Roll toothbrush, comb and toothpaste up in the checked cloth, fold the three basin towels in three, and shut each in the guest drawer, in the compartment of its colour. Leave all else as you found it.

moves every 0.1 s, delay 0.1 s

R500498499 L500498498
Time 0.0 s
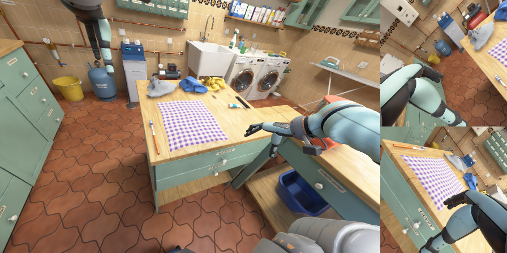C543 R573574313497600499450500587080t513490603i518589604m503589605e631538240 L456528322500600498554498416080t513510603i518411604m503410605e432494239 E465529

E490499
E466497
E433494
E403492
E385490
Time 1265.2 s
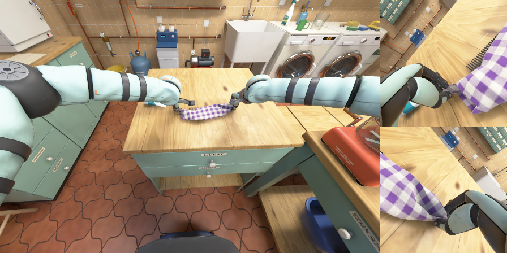C550 R554601359497600504501497600000t513536603i517548605m503550605e600532284 L483601360499600501505501400000t513461602i519450605m503449604e430531293 E497534

hold
L499499499
R498498499
L499499499
hold
L499498499
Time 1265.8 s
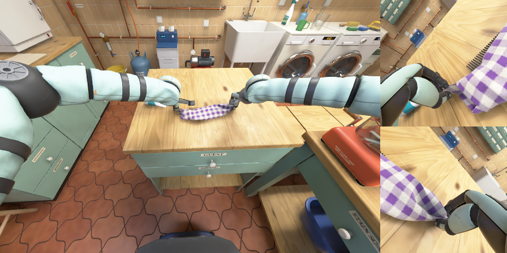C550 R554601359497600504501496600000t513536603i517548605m503550605e600532284 L483601360499600502505502400000t513461602i519450605m503449604e430531293 E497534

hold
Rt501510496i500490496
Rt500502499i500496498m500499500
Rt500493501i501502500m500502501
Rt500490501i500504500m500503500
Rt500490501i501505500m500503500
Rt500494501i500503500
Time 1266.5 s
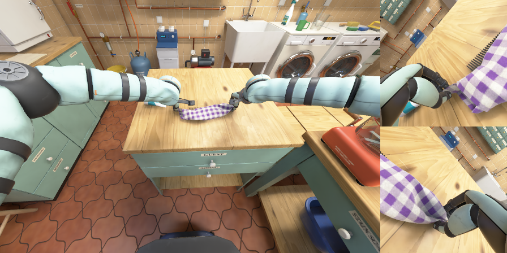C550 R554601359497600504501496600008t513530604i518550605m503551605e600532284 L483601360499600502505502400000t513461602i519450605m503449604e430531293 E497534

hold
hold
Rt500495500i500506500m500506500
Rt500494500
hold
hold
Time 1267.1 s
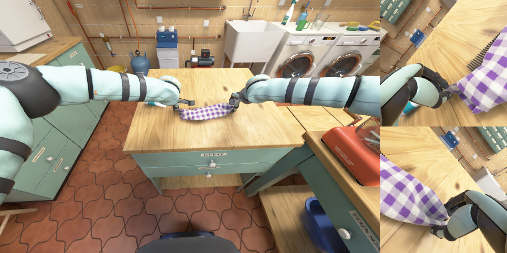C550 R554601359497600504501496600023t513522605i518557605m503557605e600532284 L483601360499600502505502400000t513461602i519450605m503449604e430531293 E497534

Ri500501500m500501500
hold
Rt500495500i500505500m500505500
Rt500493500i500507500m500507500
hold
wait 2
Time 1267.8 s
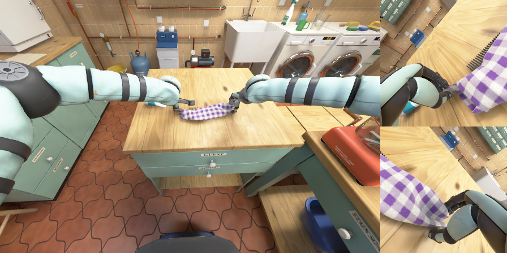C550 R554601359497600504501496600037t513515605i518564605m503564605e600532284 L483601360499600502505502400000t513461602i519450605m503449604e430531293 E497534

hold
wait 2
R503493498t500499500i500501500m500501500 L500494498
R506488497t500498500i500502500m500502500 L501489498
R507486497 L502485498
R508486497t500498500i500502500m500502500 L502485497
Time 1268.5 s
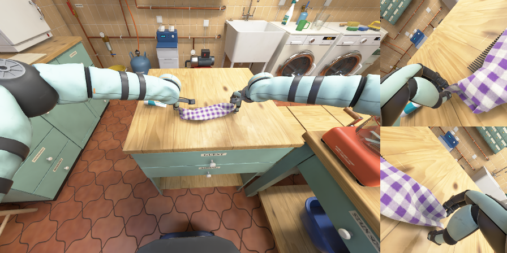C550 R555599359497600504501496600041t512512605i518566605m503566605e602531283 L483599360499600502505502400000t513461602i519450605m503449604e430530292 E497534

R508486498t500498500 L501486498
R508487497 L501485499
R510488495i500501500m500501500 L502483498502501500500
R510489494499500500500 L502480496504502500500
R510489494 L503479495505503500500
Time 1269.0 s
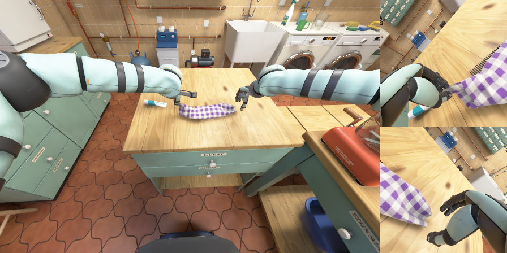C550 R561593358497600504501496600045t512510605i518568605m503568605e605528279 L485591360499600503504503400000t513461602i519451605m503449604e430526291 E497534

R510489493 L504479495505502500500
R510489494499500500500 L504479495504502500500
R510490495 L504480495504502500500
R510491494499500499500 L504480496505502500500e501490497
R510490494e503495495 L504479497505503500500
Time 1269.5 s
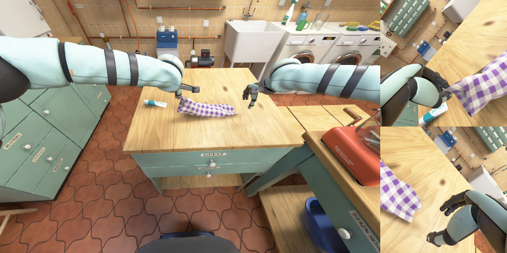C550 R567588355496600502501498600046t512510605i518569605m503569605e609526274 L487580358499599512500512401000t513461602i519450605m503449604e428520290 E497534

R510489494499500500500 L504479497504503500500
R510489494 L505478496504502500500
R507495494 L505481496505502500500
R503495497 L505479497506502499500
R501496498 L505479497506502499500
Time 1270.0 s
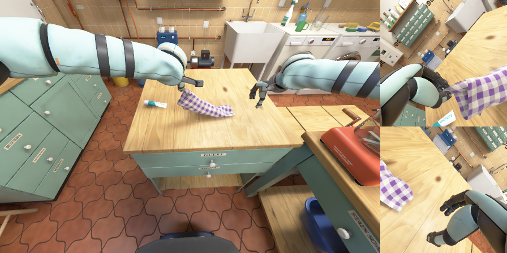C550 R572584353497600501501499600046t512510605i518569605m503569605e612524271 L490570358500598521495521402000t513461602i519450605m503449604e428514288 E497534

R500496497 L505479497506502500500
R500496496 L506480497506502500500
R501496496 L507480496506503499500
R501496496 L506480497506503499500
R500496497 L505480497506502499500
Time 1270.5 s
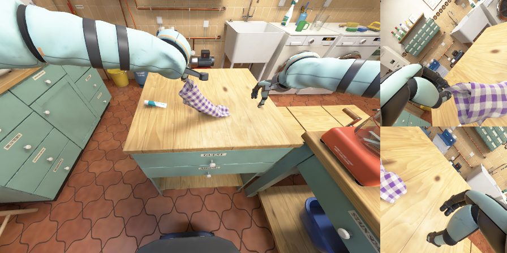C550 R573583352497600501501499600046t512510605i518569605m503569605e613524269 L494559357502595532491532406000t513461602i519451605m503449604e428510285 E497534

R500496497 L505480497506502499500
R500496496 L505481496505502499500
L503487496503501500500
hold
hold
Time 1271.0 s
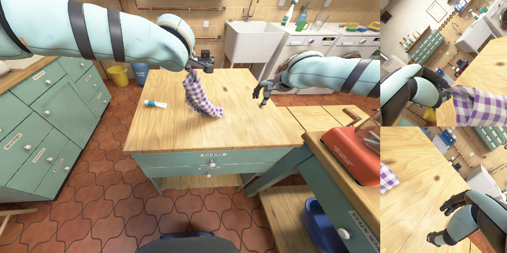C550 R574582350497600501501499600046t512510605i518569605m503569605e614523268 L497550356504591541488541409000t512461602i519451605m503450604e428507284 E497534

hold
hold
hold
R499497499
L499498499
